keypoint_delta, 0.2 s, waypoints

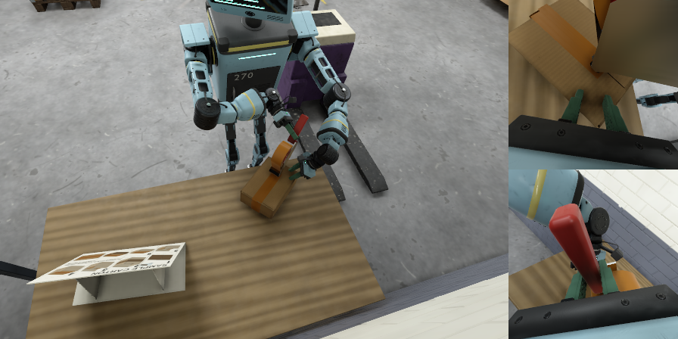R 229 833 704, 57 34 -75, -42 -66 -62, 23. L 233 995 611, -57 82 2, 4 0 100, 35. Base. Camera 1115, 5 84 53, 100 -5 0

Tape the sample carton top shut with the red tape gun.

R521516531487484482507512511 L499508500502502504502502495 B500500500
